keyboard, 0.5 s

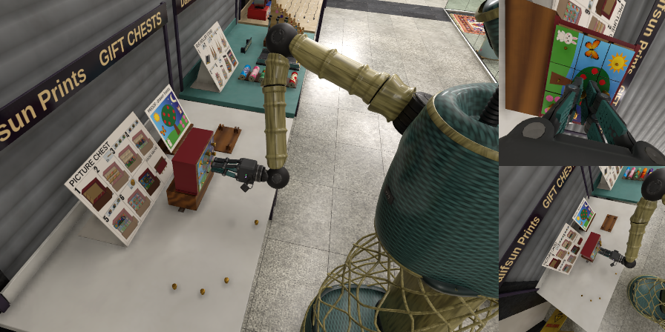R -77 831 941, -97 0 23, 0 -100 0, 9. Base. Camera 987, 3 66 75, 100 -5 0

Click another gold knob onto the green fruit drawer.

> a10 w3 x9
